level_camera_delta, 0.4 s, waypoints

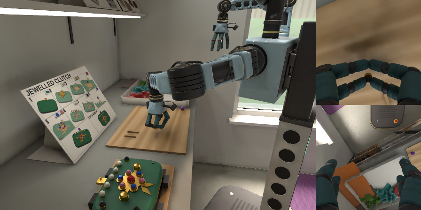R 362 149 1308, 0 100 0, -62 0 -78, 112, tips 19 -66 131, 19 66 131, -19 66 131, -19 -66 131. L 4 444 849, 6 100 -4, -50 0 -86, 0, tips 19 6 108, 19 -6 108, -19 -11 110, -19 11 110. Base. Camera 476, 0 36 93, 100 0 0

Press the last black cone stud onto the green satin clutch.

R500500499500500500500 L498472450501484500500t500498499i500503498m500506497r500494497 B500500500
